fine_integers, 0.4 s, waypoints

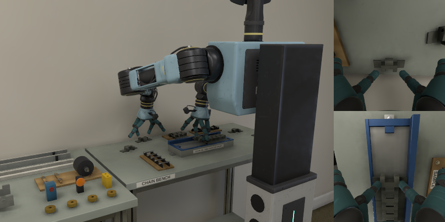R 362 -12 64, -1 15 -99, 100 0 -1, 112, tips 19 -92 115, 19 92 115, -19 27 133, -19 -24 134. L 579 133 41, 12 0 -99, -4 100 -1, 112, tips 19 92 115, 19 -91 115, -19 -30 131, -19 30 132. Base. Camera -739 828 483, 83 -51 -22, -52 -85 1
36249,-1178,6426,-21335,-21416,-1506,11170,1859,-9208,11525,1857,9184,11503,-1857,2695,13321,-1857,-2422,13371,57879,13308,4135,-563,30210,-45,11170,1857,9230,11473,1857,-9117,11537,-1857,-3001,13111,-1857,2958,13152,0,0,0

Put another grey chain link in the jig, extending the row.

36197,-1128,5879,-21334,-21419,-1507,11170,1859,-9218,11465,1857,9176,11548,-1857,1312,13029,-1857,-1051,13032,57876,13324,4139,-564,30208,-30,11170,1857,9204,11465,1857,-9145,11493,-1857,-3010,13104,-1857,2964,13196,-2,-4,1
